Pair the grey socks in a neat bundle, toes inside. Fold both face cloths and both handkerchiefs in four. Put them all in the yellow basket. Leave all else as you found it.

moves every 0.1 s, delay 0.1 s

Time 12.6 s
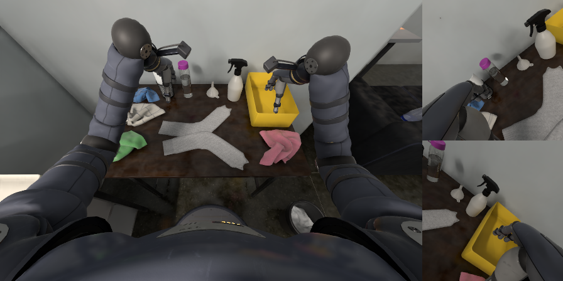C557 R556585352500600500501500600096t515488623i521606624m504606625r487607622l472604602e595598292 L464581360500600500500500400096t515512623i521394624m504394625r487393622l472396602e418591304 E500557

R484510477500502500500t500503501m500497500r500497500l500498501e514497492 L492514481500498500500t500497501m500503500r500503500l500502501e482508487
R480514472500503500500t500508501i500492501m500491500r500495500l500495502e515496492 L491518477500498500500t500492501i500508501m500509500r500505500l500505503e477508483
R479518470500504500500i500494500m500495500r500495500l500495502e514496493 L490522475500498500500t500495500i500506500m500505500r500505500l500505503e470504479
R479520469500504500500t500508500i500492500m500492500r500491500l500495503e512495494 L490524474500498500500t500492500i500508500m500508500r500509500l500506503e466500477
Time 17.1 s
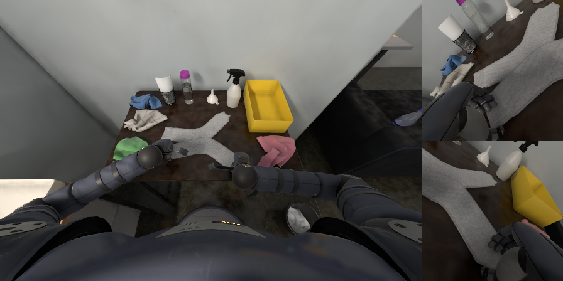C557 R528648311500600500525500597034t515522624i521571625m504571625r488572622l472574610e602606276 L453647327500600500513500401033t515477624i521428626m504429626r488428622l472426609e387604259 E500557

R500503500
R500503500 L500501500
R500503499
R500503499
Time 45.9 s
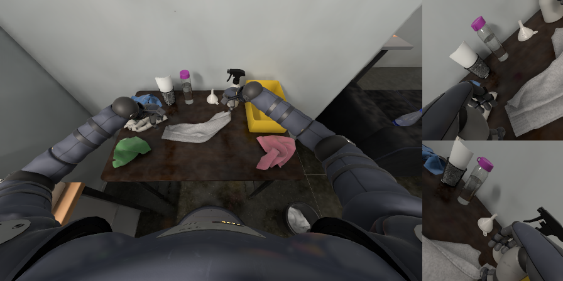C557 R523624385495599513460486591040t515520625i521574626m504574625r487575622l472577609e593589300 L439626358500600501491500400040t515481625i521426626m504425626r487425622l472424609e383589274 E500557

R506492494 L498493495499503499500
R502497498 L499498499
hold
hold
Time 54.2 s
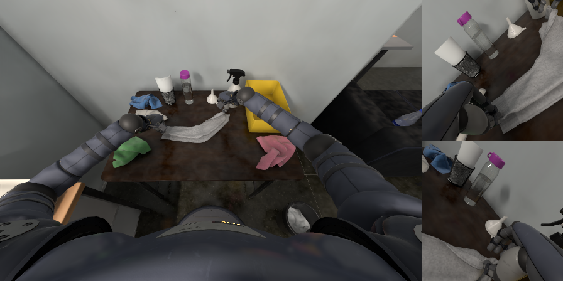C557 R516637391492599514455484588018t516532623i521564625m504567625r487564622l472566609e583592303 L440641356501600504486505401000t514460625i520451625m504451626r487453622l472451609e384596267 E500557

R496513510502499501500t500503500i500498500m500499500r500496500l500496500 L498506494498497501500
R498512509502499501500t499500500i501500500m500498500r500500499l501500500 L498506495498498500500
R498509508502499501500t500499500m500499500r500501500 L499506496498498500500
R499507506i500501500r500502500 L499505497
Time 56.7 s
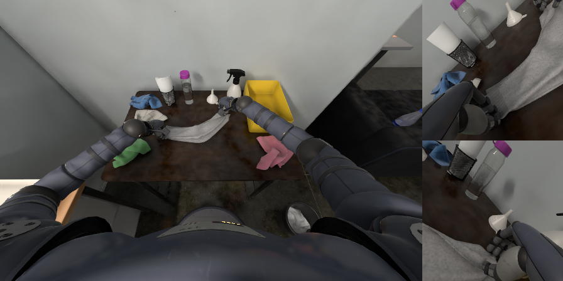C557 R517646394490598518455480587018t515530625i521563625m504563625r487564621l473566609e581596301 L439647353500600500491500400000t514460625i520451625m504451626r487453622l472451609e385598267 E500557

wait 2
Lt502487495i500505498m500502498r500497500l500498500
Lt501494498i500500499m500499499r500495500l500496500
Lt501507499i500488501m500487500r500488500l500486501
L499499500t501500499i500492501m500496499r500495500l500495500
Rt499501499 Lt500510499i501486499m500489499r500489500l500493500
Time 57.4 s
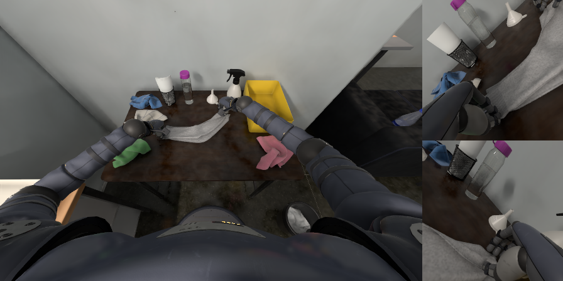C557 R517646394490598518455479587018t515530625i521563625m504563625r487564621l473566609e581596301 L439647353500600500491500400000t515461624i521447626m504444626r487445622l472442610e385598266 E500557

L500497500t500511500i500488499m500490499r500489500l501494499
L501490499499501499500i500491500m500491500r500491500l500492500
L502483498499503499500r500495500l501492500
L503480496500505500500r500498500l500495500
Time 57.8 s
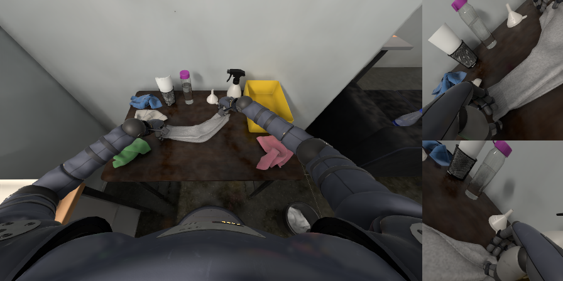C557 R517646394490598518455480587017t515531624i521563625m504563625r487564621l473566609e581596301 L439645353500600500490500400021t515471624i521435625m504435625r487435622l472436609e385597267 E500557

Rt500499501 L505480495500507500500
L511481494500509500500
L517482492500511500500
L522484491500513500500
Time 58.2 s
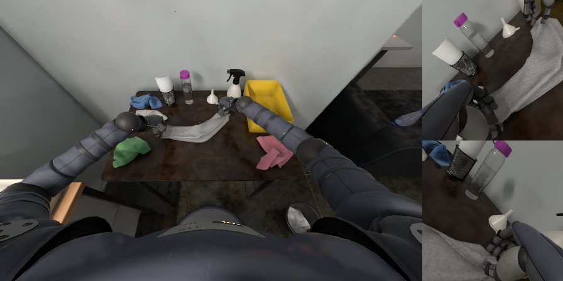C557 R517646394490598518455480587018t515531624i521563625m504563625r487564621l473566609e581596301 L443636351500600500478500403024t515473624i521433626m504434625r487433622l472431609e382593268 E500557

L523485491500513500500
L521488492500511500500e501496509
L517492494500509500500
L509496497500505500500
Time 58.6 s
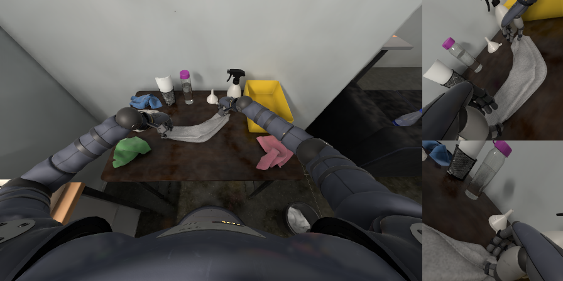C557 R517646394490598518455479587018t515531624i521563625m504563625r487564621l473566609e581596301 L452629347500600500460500408024t515473624i521433626m504434625r487433622l472431609e383591272 E500557

hold
Rt500499500
hold
L501500500t500501500i500499500m500499500r500499500l500499500
L509501501500498499500
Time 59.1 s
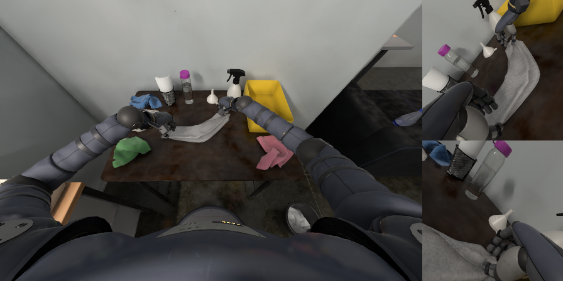C557 R517646394490598518455479587018t515530624i521563625m504563625r487564621l473566609e581596301 L454629347500600500458500409024t515473624i521433626m504434625r487433622l472431609e383592272 E500557

L519502503501495499500
L528503506502491500500
L534504507502489500500
L536506507503489499500
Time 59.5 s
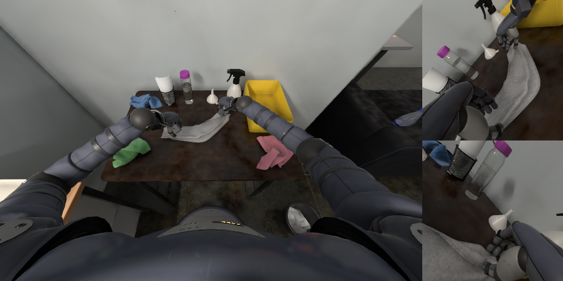C557 R517646394491598518455480587018t515530624i521563625m504563625r487564621l473566609e581596301 L465630349501600502469502405026t515474624i521432626m504433625r487432622l472430609e393599278 E500557

L535508508503489499500
Rt500499500 L533510507503489499500
L530509506503489500500
L526510504503491500500
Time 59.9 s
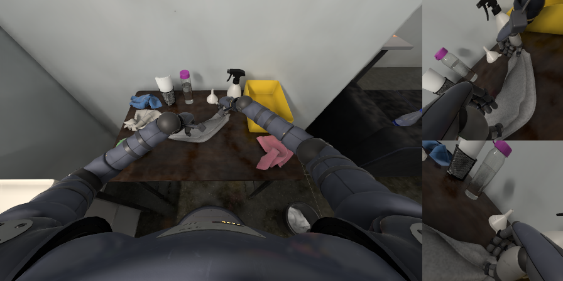C557 R517646394491598518455480587018t515530624i521563625m504563625r487564621l473566609e581596301 L478634352502600506484506402026t515474624i521432626m504433625r487432622l472430609e405606282 E500557

L523511504503492500500
L519513504503492500500
L516514503503492500500
L513516502503494500500
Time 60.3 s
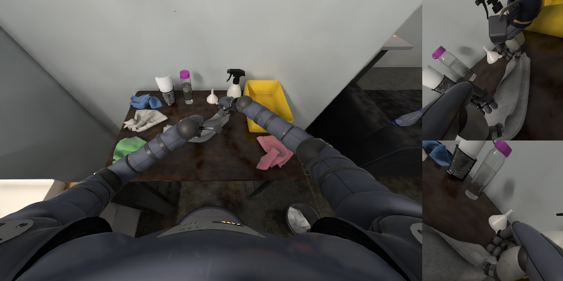C557 R517646394490598518455480587019t515530624i521563625m504563625r487564621l473566609e581596301 L488639354500599511497511401026t515474624i521432626m504433625r487432622l472430609e418612284 E500557

L510516502503495500500e511505498
L506514501
Rt501500500 L501511500
L500507499
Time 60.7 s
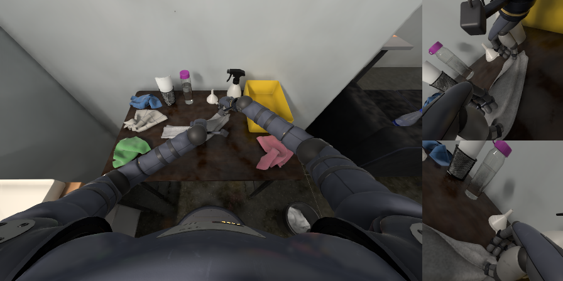C557 R517646394490598518455479587018t515530624i521563625m504563625r487564621l473566609e581596301 L491646355500599514503514401026t515474624i521432626m504433625r487432622l472430609e423614282 E500557

L500505500
hold
Rt499500500
hold
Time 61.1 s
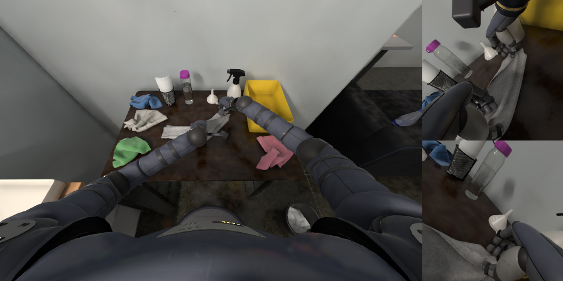C557 R517646394490598518455480587018t515530624i521563625m504563625r487564621l473566609e581596301 L491647355500599514503514401026t515474624i521432626m504433625r487432622l472430609e423615282 E500557

hold
Lt500498500i500502500r500506500l500506500
Rt500500501 L500500501t500494499i500504499m500501500
L500500502t500495500i500506500m500505500
L500500503t500496500i500505500r500505500l500505500
Li500504500m500505500
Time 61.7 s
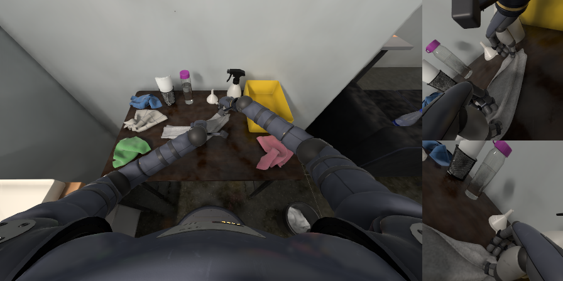C557 R517646394490598518455479587018t515531625i521563625m504563625r487564621l473566609e581596301 L491647355500599514503514401018t515469624i521437625m504436625r487438622l472436609e423615282 E500557

L500500502t500497500i500506500m500505500r500506500l500506500
L500500502t500497500m500505500r500506500l500506500
Rt500499499 L500500502t500496500i500505500m500505500r500506500l501506500
Lt500496500i500506500m500505500r500506499l501506500
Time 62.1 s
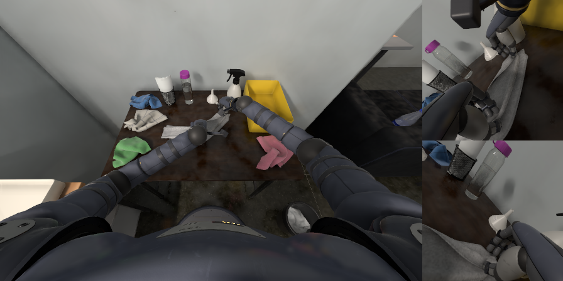C557 R517646394490598518455479587018t515531625i521563625m504563625r487564621l473566609e581596301 L491648356500599514503514401009t515466624i521443626m504442625r487445622l472443610e423614283 E500557

Lt500496500i500506500m500505500r500506499l500506500
Lt500496500i500507499m500505500r500506500l500505500
Lt500495500i500507498m500506500
Lt500494500m500506500
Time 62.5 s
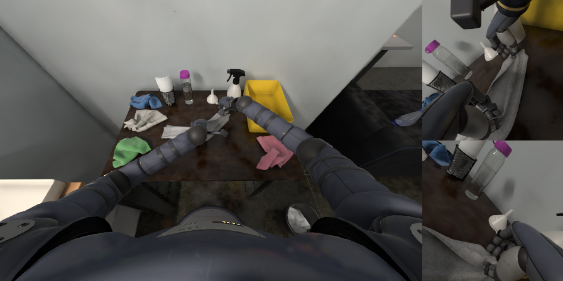C557 R517646394490598518455479587018t515530624i521563625m504563625r487564621l473566609e581596301 L491647356500599514503514401002t515464625i521448626m504447626r487452622l472450610e424614283 E500557

Lt500493499m500506499
Lt501492498i499505498m500503498
Lt501486495i499509497m500505497
Lt502481493i499512495m501506496
Rt499500501 L500500500m501506497
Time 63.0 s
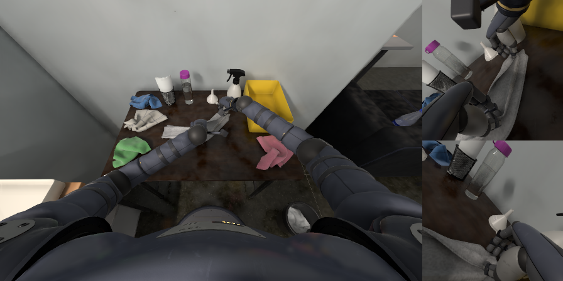C557 R517646394490598518455479587018t515530624i521563625m504563625r487564621l473566609e581596301 L491647356500599514503514401000t515463625i521447626m503449626r487453622l472451610e424614283 E500557

L500497499
L500495498
L500494497500499500500
L501494495
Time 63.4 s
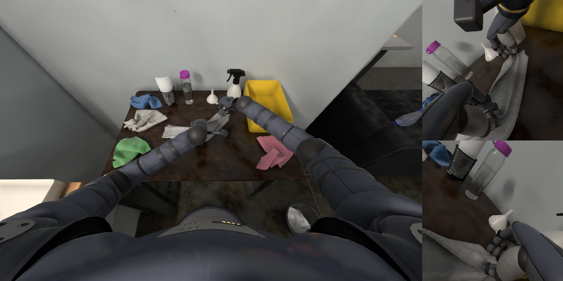C557 R517646394490598518455479587018t515530625i521563625m504563625r487564621l473566609e581596301 L491646356500599514503514401000t515462625i523448626m504449626r487453622l472451610e424614283 E500557

L502496491i497512496
L502499488499500500500
Rt500500499 L502501487498500500500
L502501488498500500500
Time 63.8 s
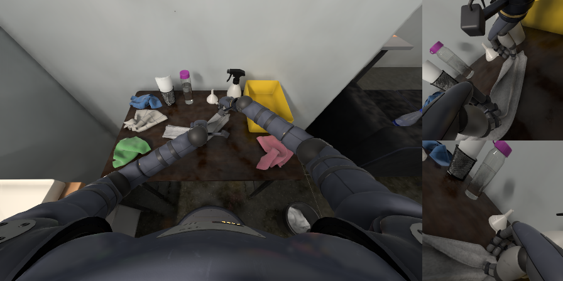C557 R517646394490598518455480587018t515530625i521563625m504563625r487564621l473566609e581596301 L492645352500599513504513401000t515462625i522448626m504450626r487453622l472451610e423615282 E500557

L501501492498500500500
L501503496497500500500
Rt499500500 L500505498496500500500
L500505500497500500500
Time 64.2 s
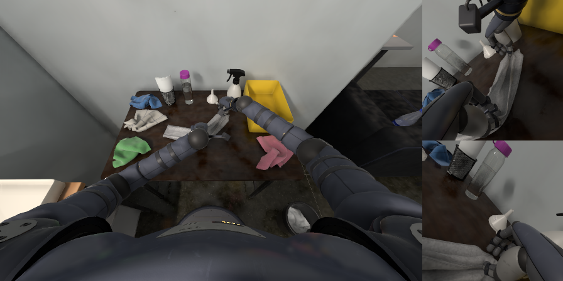C557 R517646394490598518455480587018t516530624i521563625m504563625r487564621l473566609e581596301 L493646348500600509504509400000t515463625i522448626m504450626r487453622l472451610e424616281 E500557

L500503500
L500501500499500500500
hold
Rt498500500
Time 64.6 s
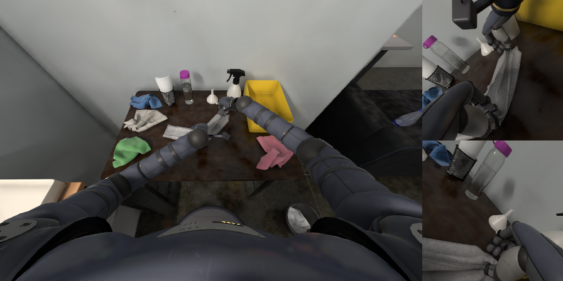C557 R517646394490598518455480587019t515530624i521563625m504563625r487564621l473566609e581596301 L493647349500600507504507400000t515463625i522448626m504450626r487453622l472451610e424616281 E500557

hold
L499500499t501486495i499508497m500503498r500497500l500498500
Rt499501500 Lt501493498i499502499m500499499r500494500l500496500
Lt500504499i499489500m500489499r500488500l500486500
L500500499501501500500t500499499i499497499m500495499r500493500l499493500
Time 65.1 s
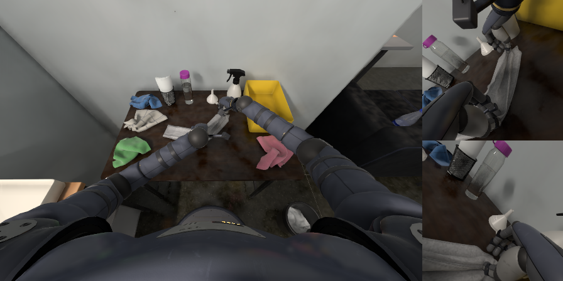C557 R517646394490598518455480587018t515530624i521563625m504563625r487564621l473566609e581596301 L492647348500600506504506400000t515462625i522447626m504448626r487449622l472448610e424616281 E500557

L500499499t500508499i499486499m500488499r500489500l500491500
L500496500500501500500t500509500i500492499m500491500r500491500l501493500
L499489501498504500500t500508500m500493500r500492500l500493500
L498482502498507500500i500499500m500498501l500495500e492490511
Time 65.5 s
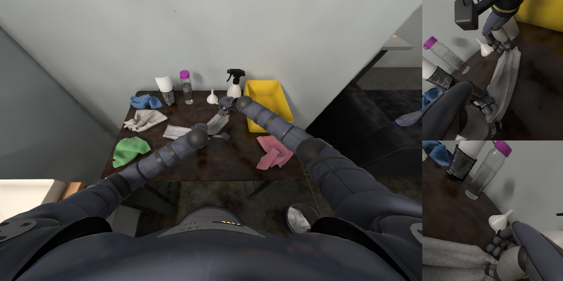C557 R517646394490598518455480587018t514531624i521563625m504563625r487564621l473566609e581596301 L492646348500600507502507400020t515470624i521435625m504435625r487437622l473436610e424616281 E500557

L497480503498508500500
Rt500500501 L497482503497509500500
L495484505497511500500
L493485508498512500500
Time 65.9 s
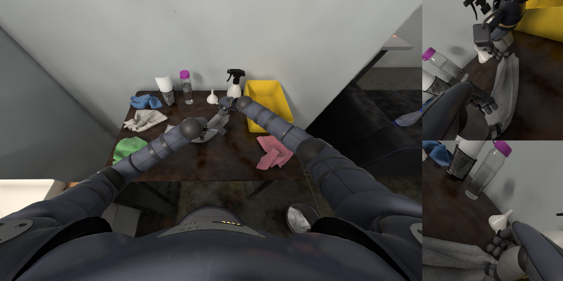C557 R517646394490598518455479587018t515531625i521563625m504563625r487564621l473566609e581596301 L491637350500600502486502401022t515472624i521435625m504435625r487434622l472433610e419610286 E500557

L491487510499512500500
Rt500499500 L491490511499512500500
L492493510499510501500
Rt500499499 L494495507499507500500
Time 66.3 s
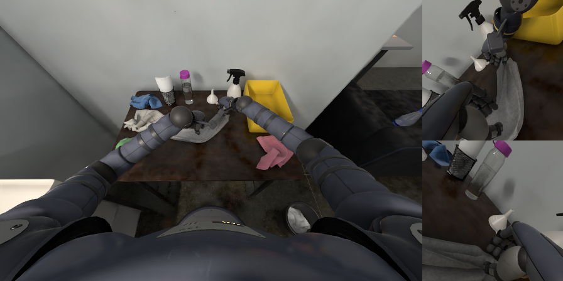C557 R517646394490598518455479587018t515531625i521563625m504563625r487564621l473566609e581596301 L487632354500600501469500405022t515472624i521435625m504435625r487434622l472433610e413605289 E500557

L497498503499504500500
hold
hold
hold
R500500500500500502500 L503501505501503500500
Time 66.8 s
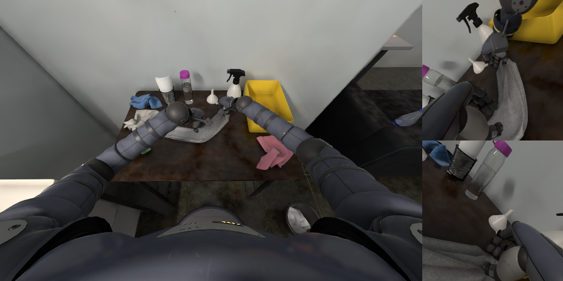C557 R517646394490598518455479587018t515530624i521563625m504563625r487564621l473566609e581596301 L486632355500600500465500406022t515472624i521435625m504435625r487434622l472433610e412605289 E500557

R500499500499499503500 L506501509501507500500
R501499500497499504500t501499500 L509502513500510500500
R501499500496500506500 L511504516500512499500
R501499500496499507500t500500501e504495502 L513506518500512499500
